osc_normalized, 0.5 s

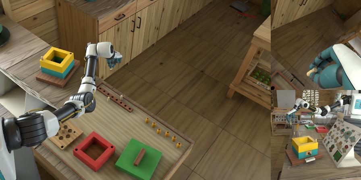R 526 -656 201, 0 1 -100, 68 -73 -1, 1, tips 14 41 124, 24 59 126, 6 54 124, -10 42 56, -22 42 51. Base. Camera -624 -246 1288, 62 -32 -72, -36 -93 10

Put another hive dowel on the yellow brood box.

[-0.031, -0.010, 0.011, 0.001, -0.011, 0.002, 1.00, 0.000, 0.000, 0.000, 0.000, -0.006, -0.003, 0.000, 0.000, 0.000, 0.000, 0.000, 0.000, 0.000, 0.000, 0.000, 0.078, 0.015, 0.053]
